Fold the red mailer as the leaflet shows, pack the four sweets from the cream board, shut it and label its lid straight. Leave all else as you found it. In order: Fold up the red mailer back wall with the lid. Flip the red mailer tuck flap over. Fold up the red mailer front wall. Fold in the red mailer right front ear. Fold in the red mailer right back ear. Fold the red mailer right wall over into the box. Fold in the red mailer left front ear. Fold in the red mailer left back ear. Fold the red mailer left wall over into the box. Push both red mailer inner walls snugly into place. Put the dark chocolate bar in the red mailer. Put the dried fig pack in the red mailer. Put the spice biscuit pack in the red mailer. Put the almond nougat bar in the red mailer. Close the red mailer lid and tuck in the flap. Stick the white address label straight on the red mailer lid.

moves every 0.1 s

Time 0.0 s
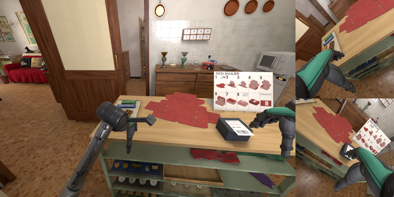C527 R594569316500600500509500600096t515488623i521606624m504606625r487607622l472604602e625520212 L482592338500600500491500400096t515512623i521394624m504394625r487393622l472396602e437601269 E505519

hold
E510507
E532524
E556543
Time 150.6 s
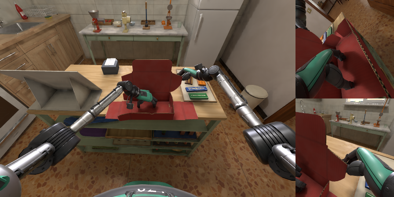C547 R545611388441581504484483597000t515555620i523552624m505540619r490541560l479539554e584577281 L498639364500598518401502488081t515502624i524405625m507406625r490459566l478461560e432585284 E502545

R500502481l500500498
R500501481i496483491r500501497l500501498 Lt501497501i501500501
R499501481m499493496
R499501484l500501499
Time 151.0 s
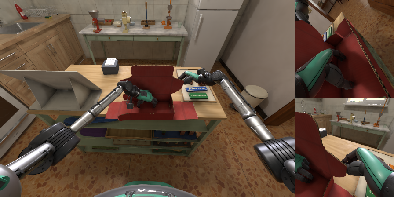C547 R545610379441581505484483597000t515556620i524551624m505540619r490541557l479540552e590582272 L498639364500598518401502488080t515501625i524406626m507406625r490459566l478461560e432585285 E502545

R500502491i496484492r500501499l500501499
Rl500501499
Rr499501499l500501499
R500502503r499501499 Lt501497500
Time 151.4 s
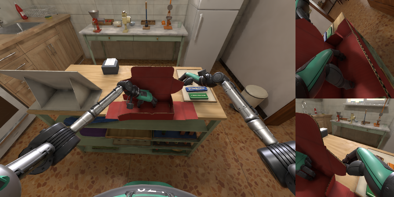C547 R545610378441581504484483597000t514556620i522551624m505540619r490542556l478542551e592583270 L498639364500598518401502488080t515501625i524405626m507406625r490459566l478461560e432585284 E502545

R501502506
R504502510
R510502512
R516502512 Li500501500
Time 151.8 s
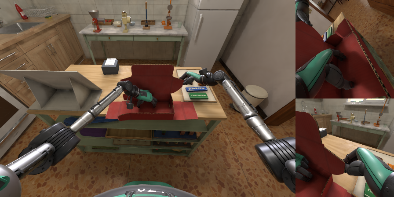C547 R548611381441580504484483597000t514556620i522551624m505540619r490543556l478542551e591582272 L498639364500598518401502488080t515501624i524405626m507406625r490459566l478461560e432585284 E502545

R523503507
R529504501
R529505497
R523504497 Lt501497500i501502500
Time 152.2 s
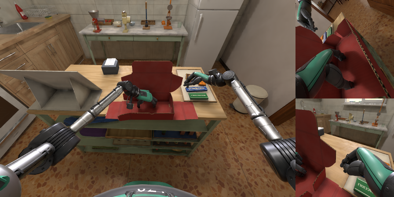C547 R559612380441580504484483597000t514556620i522551624m505540619r490543556l478542551e593580272 L498639364500598518401502488080t515501624i523405625m507406625r490459566l478461560e432585285 E502545

R513503499
R504502502500500500500
hold
hold
hold
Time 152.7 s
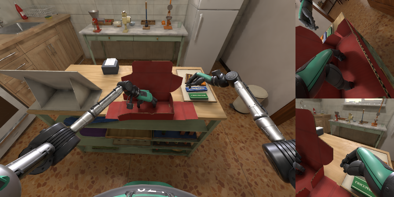C547 R561612380441580505484483597000t514556620i522551624m505540619r490543556l478542551e594580271 L498639364500598518401502488081t515501624i524405625m507406625r490459566l478461560e432585284 E502545

L497516499t501496501
hold
Li501503501
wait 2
R501504490502498496500t505520487i498487494m500497498r500500501l500500501e511502487
R502506476505496491500t502496499i500504499m501515504r500499504l500500503
R505509462508494486500t501470505i501522502m501531507r500498508l501498506 Lt501495501
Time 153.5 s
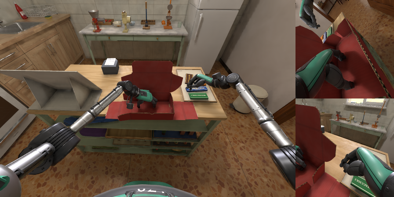C547 R562613374446584506480480596000t515556619i524552624m505542619r490542557l478542552e598581265 L498639364500598518401502488081t515501624i524405625m507406625r490459566l478461560e432585284 E502545

R506510455510493484500t500454506i500525502m501535507r500499506l501498505 Li500503501
R507512450510492483500t499456507i500522502m501532508r500500503
R506513450511491484500i500512500m501518501r500500502l500500502 Lt501495501
R505516452511488489500r500500502
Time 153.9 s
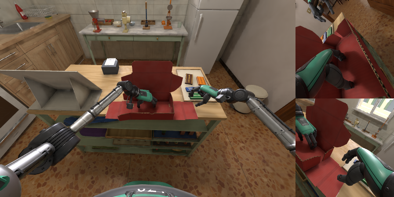C547 R565617354467593516464472589049t515513625i524579626m506577625r490541563l478540557e610580244 L498639364500598518401502488080t515501624i524405626m507406625r490459566l478461560e432585285 E502545

R505519454511486493500m500505500l500500502 Li500504500
R506522457512485496500r500500502
R507524459512485499500r500499501 Li501504500
R510527462512486501500l501499501
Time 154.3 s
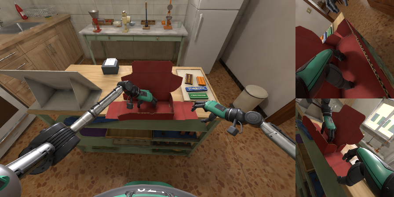C547 R567625334469591527445460573055t515511625i524581626m506582625r490541566l478540559e614577225 L498639364499598518401502488081t515501624i523405625m507406625r490459566l478461560e432585285 E502545

R513530466513489503500
R519535476512494506500 Li501504501
R523540486511500508500 Lt502494501
R519541497510503509500
